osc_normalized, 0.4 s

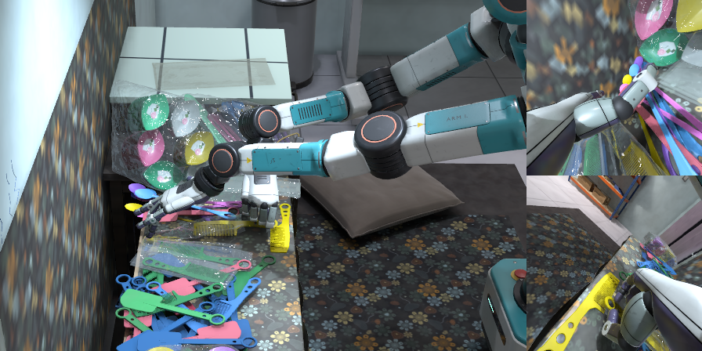R 663 -18 12, 0 0 -100, -3 100 0, 0, tips 17 34 103, 18 63 105, 7 32 72, -8 29 65, -18 31 58. L 849 -2 11, 4 4 -100, -99 12 -3, 65, tips 114 -42 49, 27 -140 92, 4 -104 123, -13 -106 120, -38 -121 81. Camera 739 1509 1110, -4 -84 -54, -100 3 3

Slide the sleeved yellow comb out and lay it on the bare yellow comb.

[-0.154, -0.018, 0.023, 0.000, -0.003, 0.008, 0.99, 0.000, 0.000, 0.000, 0.004, -0.010, -0.005, 0.002, -0.002, -0.007, -0.005, -0.002, -0.008, 0.000, -0.001, -0.007, 0.000, 0.000, 0.000, 0.000, 0.000, 0.000, -0.41, 0.000, 0.000, 0.000, 0.000, 0.000, 0.000, 0.000, 0.000, 0.000, 0.000, 0.000, 0.000, 0.000, 0.000, 0.000]
